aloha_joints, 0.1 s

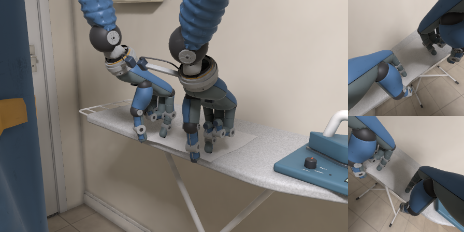R joints 112 -11 34 89 65 33 -67, 694 109 907, -3 1 -100, 98 17 -3, 27, tips 26 38 198, 27 113 200, 11 69 120, -18 65 106. L joints 123 6 -1 108 -13 20 1, 691 297 907, -4 0 -100, -99 10 4, 28, tips 26 -38 198, 27 -114 200, 11 -70 119, -18 -64 107. Torso joints 381. Camera 31 -410 1246, 70 66 -29, 69 -73 1
[2.142, 0.108, -0.016, 1.877, -0.226, 0.345, 0.023, 0.18, 0.026, -0.038, 0.198, 0.027, -0.114, 0.200, 0.011, -0.070, 0.119, -0.018, -0.064, 0.107, 1.955, -0.197, 0.598, 1.551, 1.136, 0.568, -1.165, 0.18, 0.026, 0.038, 0.198, 0.027, 0.113, 0.200, 0.011, 0.069, 0.120, -0.018, 0.065, 0.106, 0.381]

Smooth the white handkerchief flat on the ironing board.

[2.139, 0.126, -0.002, 1.875, -0.257, 0.328, 0.010, 0.17, 0.027, -0.037, 0.198, 0.028, -0.111, 0.199, 0.011, -0.070, 0.119, -0.018, -0.064, 0.107, 1.962, -0.206, 0.596, 1.555, 1.204, 0.581, -1.197, 0.17, 0.027, 0.038, 0.198, 0.027, 0.110, 0.199, 0.011, 0.070, 0.120, -0.018, 0.065, 0.107, 0.380]
